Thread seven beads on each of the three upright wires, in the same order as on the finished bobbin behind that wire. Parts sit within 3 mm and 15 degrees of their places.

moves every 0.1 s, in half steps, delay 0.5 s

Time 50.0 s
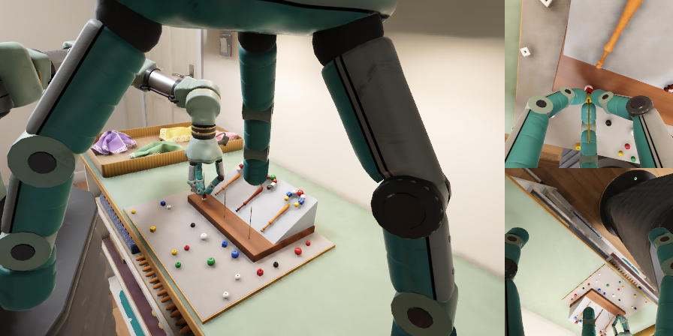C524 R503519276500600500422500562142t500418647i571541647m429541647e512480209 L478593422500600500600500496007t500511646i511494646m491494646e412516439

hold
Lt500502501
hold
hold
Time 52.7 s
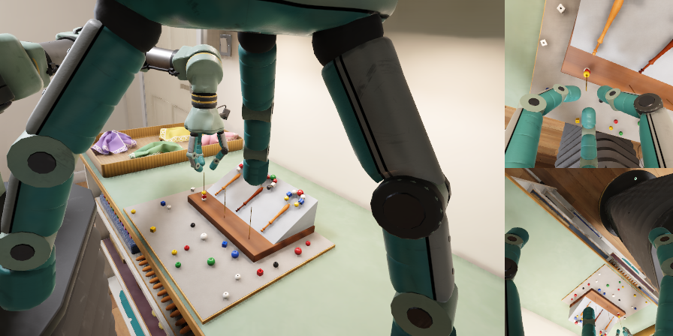C524 R503519276500600500422500562142t500418647i571541647m429541647e512479209 L479573421501600500600499501024t500520647i517490647m483490647e410510439

L519500441497452494500e541494493
L520500439497452494500
L520500439497452494500
L522498439499452494500
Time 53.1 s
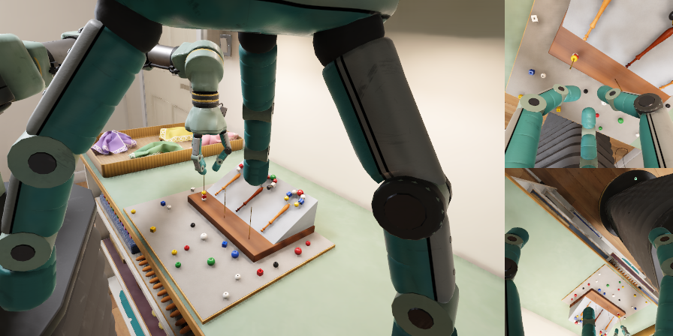C524 R503519276500600500422500562142t500418647i571541647m429541647e512479209 L482572411503600500597497523024t500520647i517490647m483490647e416509439

L522500439499452494500
L520500439499452494500
L520500437499452494500
L518498439499452494500
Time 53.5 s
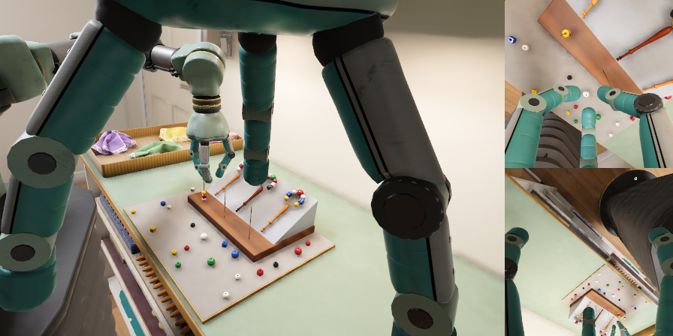C524 R503519276500600500422500562142t500418647i571541647m429541647e512480209 L485572403506600500589495545024t500520647i517490647m483490647e421509438

L518498439499452494500
L518500439497450494500
L518502439497450494500
L519506441497452494500
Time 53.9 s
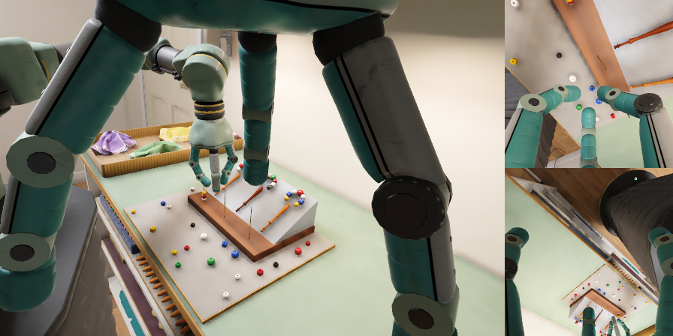C524 R503519276500600500422500562142t500418647i571541647m429541647e512480209 L489573392509600502571492570024t500520647i517490647m483490647e431509436

L519512445499452494500
L522526451499452494500
L521538459499452494500
L519548471499454494500
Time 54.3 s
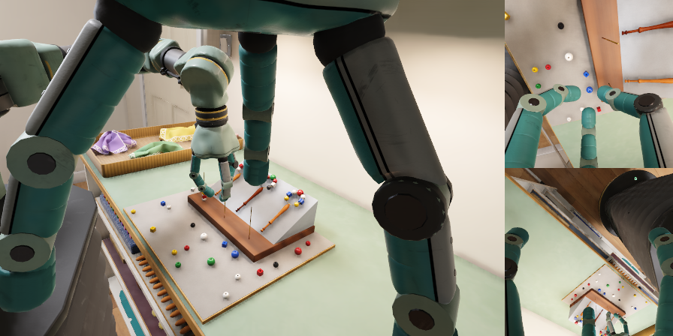C524 R503519276500600500422500562142t500418647i571541647m429541647e512480209 L492573384511599504553491585024t500520647i517490647m483490647e439510433

L514552484499456494500
L509552493499460494500
L506548497499466496500
L504544501499474496500
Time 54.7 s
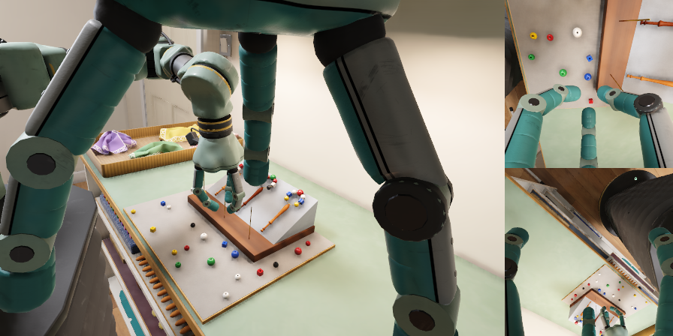C524 R503519276500600500422500562142t500418647i571541647m429541647e512480209 L496576374513599507524490597024t500520647i517490647m483490647e451513428

L502542504500482498500
L502538504e502522498
L501536504
L502530502
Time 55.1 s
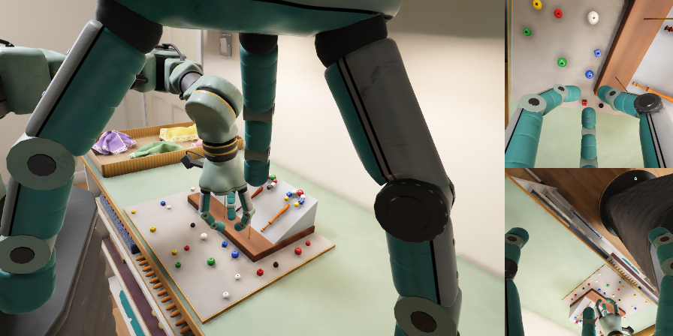C524 R503519276500600500422500562142t500418647i571541647m429541647e512480209 L499583371513599510502490599024t500520647i517490647m483490647e454519426

L502528502
L502524502
L502520502
L502514502
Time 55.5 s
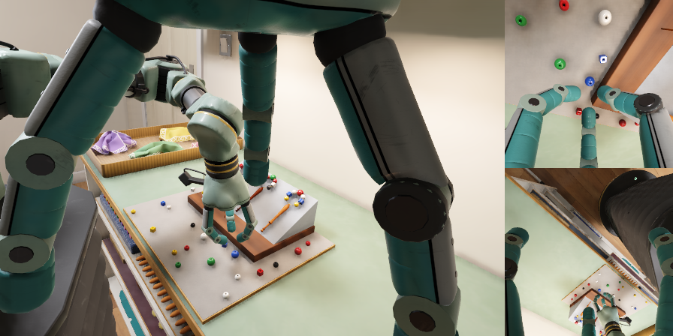C524 R503519276500600500422500562142t500418647i571541647m429541647e512479209 L500591372513599511490490599024t500520647i517490647m483490647e455524425

L500510500
L500506500
hold
L500500500
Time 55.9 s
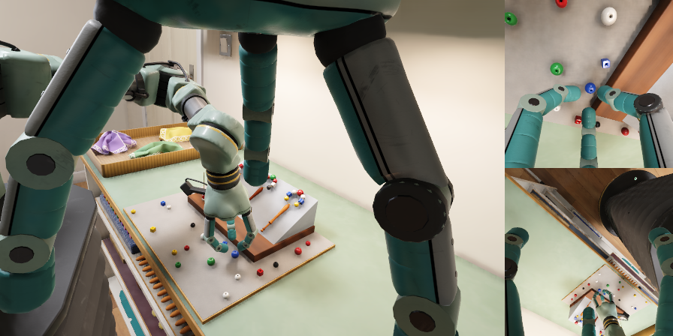C524 R503519276500600500422500562142t500418647i571541647m429541647e512479209 L500596373513599511490490599024t500520647i517490647m483490647e455527425

hold
hold
hold
hold
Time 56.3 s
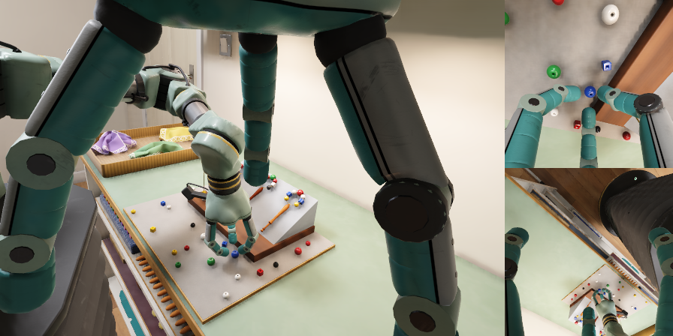C524 R503519276500600500422500562142t500418647i571541647m429541647e512479209 L501598373513599511490490599024t500520647i517490647m483490647e455528424

L498498500
hold
L498498502
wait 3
L498502500
L498506500
L498510500
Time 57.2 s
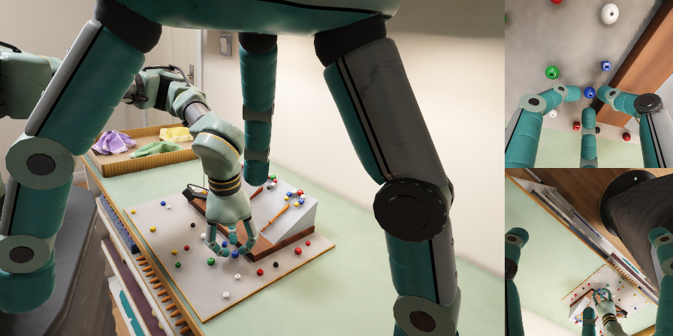C524 R503519276500600500422500562142t500418647i571541647m429541647e512479209 L501599373513598511490490599024t500520647i517490647m483490647e455528425

L498512500
L498512500
L498510500
L498508500
L500506500
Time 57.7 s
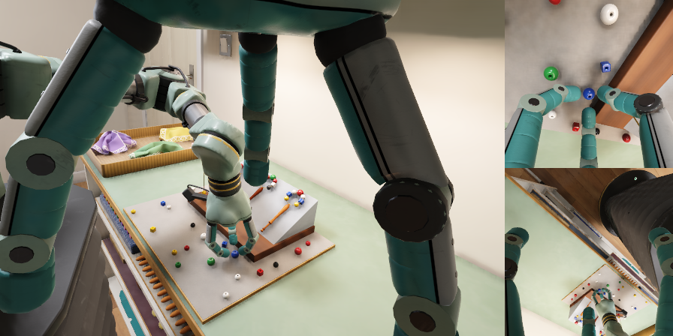C524 R503519276500600500422500562142t500418647i571541647m429541647e512479209 L501600373513598511490490599024t500520647i517490647m483490647e455529425

hold
hold
hold
hold
